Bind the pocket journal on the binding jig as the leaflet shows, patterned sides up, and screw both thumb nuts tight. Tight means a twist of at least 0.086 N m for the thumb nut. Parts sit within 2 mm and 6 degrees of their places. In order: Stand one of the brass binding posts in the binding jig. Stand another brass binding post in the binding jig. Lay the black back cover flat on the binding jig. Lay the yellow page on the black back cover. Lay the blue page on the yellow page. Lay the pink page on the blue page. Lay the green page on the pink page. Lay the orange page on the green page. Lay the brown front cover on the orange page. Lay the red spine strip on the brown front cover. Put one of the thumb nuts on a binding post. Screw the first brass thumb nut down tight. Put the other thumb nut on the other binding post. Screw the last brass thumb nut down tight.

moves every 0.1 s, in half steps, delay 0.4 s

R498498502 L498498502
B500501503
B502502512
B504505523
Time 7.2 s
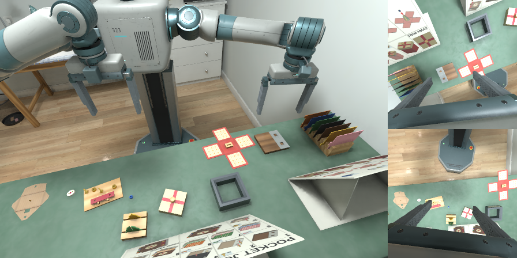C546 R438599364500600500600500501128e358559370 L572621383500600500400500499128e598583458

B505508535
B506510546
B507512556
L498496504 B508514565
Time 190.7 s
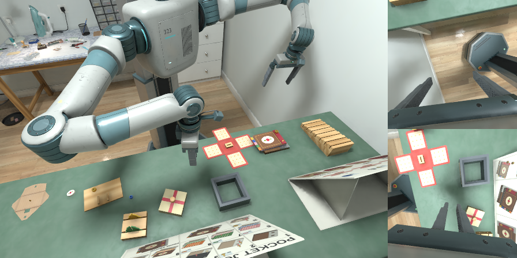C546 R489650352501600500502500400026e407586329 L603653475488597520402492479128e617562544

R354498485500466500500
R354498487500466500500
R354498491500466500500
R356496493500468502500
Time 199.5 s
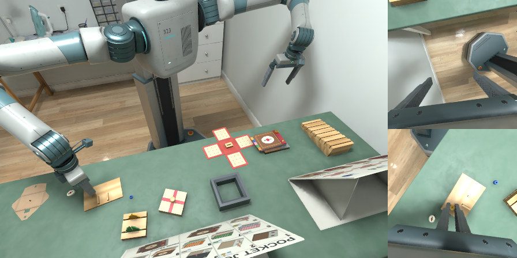C546 R397671336499600500572501431015e336565381 L603653475488597520402493479128e617562543

R616436520502466500500
R628458515502464500500
R636478511500462500500
R642490509500460500500
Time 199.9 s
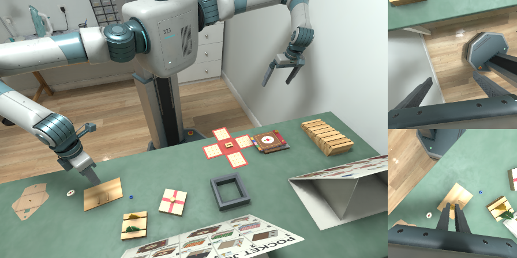C546 R410656340499600500581500442015e337566378 L603653475488597520402492479128e617562543

R644496509500460500500
R644498511500460498500
R644498513500460498500
R644498515500460498500
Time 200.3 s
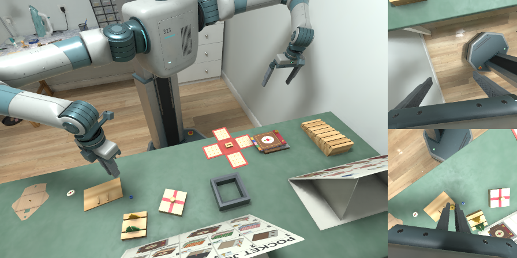C546 R431651341499600500592501460015e350572361 L603653475488597520402493479128e618562543

R644498515500460498500
R642498515500460500500e650528423
R642498519500460500500
R642498521498458498500
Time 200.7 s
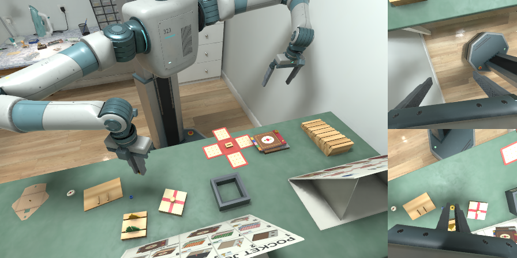C546 R454651343499600500598501481015e370579344 L603653475488597520402493479128e617562543

R642496525498458498500
R640498529500456498500
R640498531500456498500
R640498535500456498500
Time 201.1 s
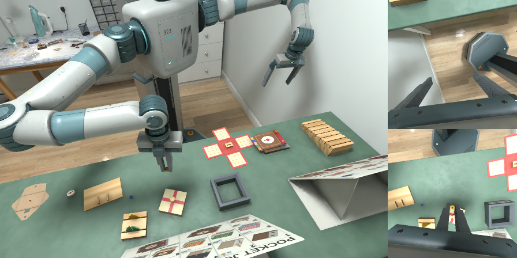C546 R478651345499600500600501504015e394584332 L603653475488597520402492479128e617563543

R638498539500454498500
R636498543500454498500
R636498547500454498500
R634498551498452498500e646502517
